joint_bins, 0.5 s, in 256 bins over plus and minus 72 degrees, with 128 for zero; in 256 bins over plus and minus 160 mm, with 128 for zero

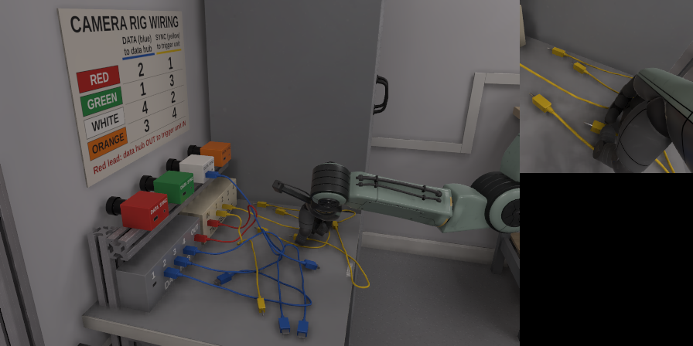R joints -35 19 84 -44 -102 109, 604 182 4, 30 2 -95, 21 -98 5, 0, tips 23 44 124, 24 71 129, 8 52 88, -13 49 78. Torso joints 631. Camera 197 963 512, 53 -77 -36, -83 -56 0

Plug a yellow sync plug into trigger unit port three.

128 127 130 128 128 128 28 127 124 130 128 128 128 128 128 128 128 128 128 128
